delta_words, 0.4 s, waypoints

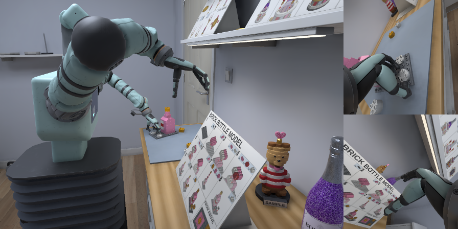R 55 120 643, 21 95 -23, 97 -23 -7, 81, tips 13 -10 103, 18 89 104, 3 89 105. L -120 480 1215, -1 100 0, -86 -1 51, 26, tips 13 -13 91, 13 -66 92, 5 -37 62. Base. Camera 504, 0 29 96, 100 2 0

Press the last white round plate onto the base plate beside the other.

R right 0 tipaway 0t500500500 L right 1 down 6 near 1 ccw 1 close 1t500500500i500500500m500500500 B501501500
